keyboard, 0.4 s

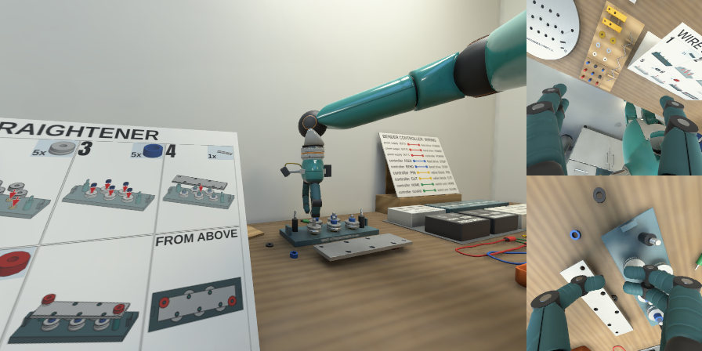R 130 122 457, 2 100 1, 12 -1 99, 22, tips 0 -20 129, 12 20 130, -12 18 130. L -464 -176 8, 0 100 0, 75 0 66, 126, tips 0 75 145, 12 -74 147, -12 -74 147. Base. Head -41 2. Camera 201, 0 4 100, 100 0 0

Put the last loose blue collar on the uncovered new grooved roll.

R> a52 f21 s53 e5
